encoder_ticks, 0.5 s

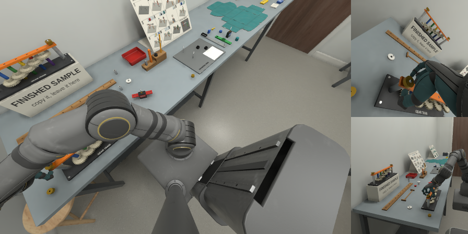R joints -44 31 35 80 -54 84 109, 327 401 88, 1 0 -100, 93 -36 0, 23, tips 13 14 91, 14 64 91, 5 36 59. Torso joints 420. Base. Camera -18 115 551, 31 -32 -90, -72 -69 0
1542,2402,2441,2962,1429,3000,3284,23,13,14,91,14,64,91,5,36,59,420,0,0,2048

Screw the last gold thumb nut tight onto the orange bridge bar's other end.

1525,2378,2446,2836,1447,3102,3185,23,14,15,91,14,65,91,5,37,62,420,0,0,2048
